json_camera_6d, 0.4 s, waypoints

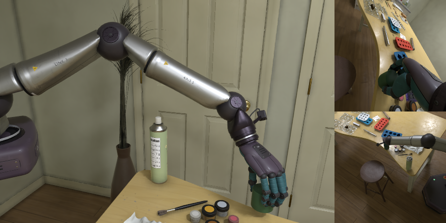R 246 208 659, 0 95 31, 60 25 -76, 46, tips 16 16 124, 21 76 125, 4 78 125, -13 69 122, -28 72 109. Camera 465, -1 -95 -31
{"arm": {"position": [0.246, 0.208, 0.659], "rotation": [0.802, -0.187, 0.568, 0.598, 0.246, -0.763], "gripper": 0.046, "thumb": [0.016, 0.016, 0.124], "index": [0.021, 0.076, 0.125], "middle": [0.004, 0.078, 0.125], "ring": [-0.013, 0.069, 0.122], "little": [-0.028, 0.072, 0.109]}}

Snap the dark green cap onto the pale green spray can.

{"arm": {"position": [0.213, 0.117, 0.649], "rotation": [0.801, -0.186, 0.569, 0.598, 0.246, -0.762], "gripper": 0.032, "thumb": [0.019, 0.057, 0.110], "index": [0.020, 0.050, 0.118], "middle": [0.005, 0.061, 0.120], "ring": [-0.012, 0.066, 0.121], "little": [-0.028, 0.071, 0.109]}}
